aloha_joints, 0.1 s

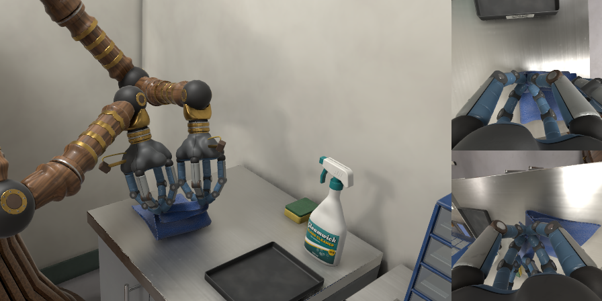R joints 43 39 -101 121 15 -114 -19, 534 -80 85, 34 -23 -91, 11 97 -21, 7, tips 0 -12 175, 10 -1 173, 0 15 175, -14 0 176. L joints 41 39 -83 106 45 -83 138, 641 -13 87, 18 -37 -91, -14 -93 35, 6, tips 0 14 177, 14 -2 176, 2 -12 175, -15 0 176. Torso joints 495. Camera 759 -1069 735, -6 90 -42, 99 10 8
[0.721, 0.689, -1.451, 1.844, 0.790, -1.440, 2.402, 0.03, 0.000, 0.014, 0.177, 0.014, -0.002, 0.176, 0.002, -0.012, 0.175, -0.015, 0.000, 0.176, 0.748, 0.679, -1.767, 2.119, 0.263, -1.994, -0.336, 0.04, 0.000, -0.012, 0.175, 0.010, -0.001, 0.173, 0.000, 0.015, 0.175, -0.014, 0.000, 0.176, 0.495]

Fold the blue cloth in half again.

[0.844, 0.641, -1.526, 1.883, 0.770, -1.408, 2.348, 0.00, 0.000, -0.010, 0.160, -0.020, 0.000, 0.150, 0.000, 0.018, 0.151, 0.020, 0.000, 0.150, 0.692, 0.654, -1.802, 2.090, 0.211, -2.010, -0.286, 0.00, 0.000, 0.009, 0.161, -0.020, 0.000, 0.150, 0.000, -0.018, 0.150, 0.020, 0.000, 0.149, 0.496]
